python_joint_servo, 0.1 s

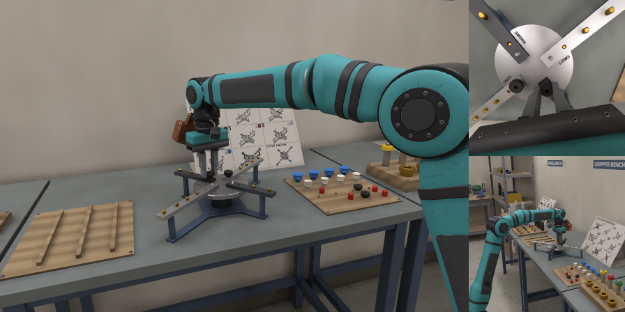R joints -18 17 79 0 83 8, 797 243 93, 0 0 -100, -18 98 0, 23. Camera -25 487 412, 89 -35 -30, -37 -93 -2
arm.servo_j([-0.317, 0.305, 1.378, 0.004, 1.452, 0.134])
arm.gripper.move(0.023)

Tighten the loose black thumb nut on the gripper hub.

arm.servo_j([-0.318, 0.308, 1.375, -0.004, 1.459, 0.764])
arm.gripper.move(0.012)
